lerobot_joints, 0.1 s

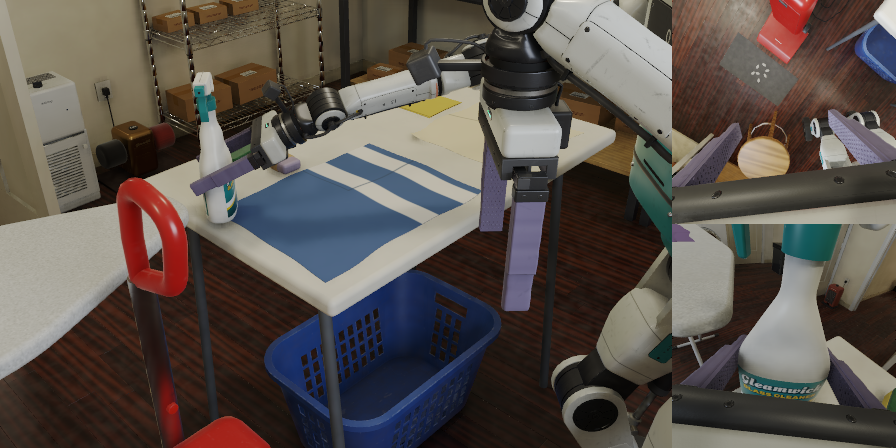R joints 66 17 -64 34 -145 18 -150, 851 -245 86, 90 8 -43, 9 -100 0, 102. L joints 101 62 -72 102 -79 115 -137, 420 336 281, 0 0 -100, 0 -100 0, 128. Torso joints 330. Camera 561 944 687, 3 -86 -51, -100 -2 -3
{"right_j1.pos": 65.5, "right_j2.pos": 17.5, "right_j3.pos": -64.2, "right_j4.pos": 34.2, "right_j5.pos": -144.8, "right_j6.pos": 17.9, "right_j7.pos": -150.4, "right_grip.pos": 80, "left_j1.pos": 100.6, "left_j2.pos": 62.0, "left_j3.pos": -72.4, "left_j4.pos": 101.8, "left_j5.pos": -78.7, "left_j6.pos": 115.1, "left_j7.pos": -136.9, "left_grip.pos": 100, "t1.pos": 329.5}

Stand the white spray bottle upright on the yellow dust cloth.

{"right_j1.pos": 65.3, "right_j2.pos": 24.4, "right_j3.pos": -62.0, "right_j4.pos": 47.4, "right_j5.pos": -149.2, "right_j6.pos": 26.1, "right_j7.pos": -144.6, "right_grip.pos": 72, "left_j1.pos": 100.6, "left_j2.pos": 62.2, "left_j3.pos": -72.4, "left_j4.pos": 102.0, "left_j5.pos": -78.6, "left_j6.pos": 115.1, "left_j7.pos": -136.7, "left_grip.pos": 100, "t1.pos": 329.8}
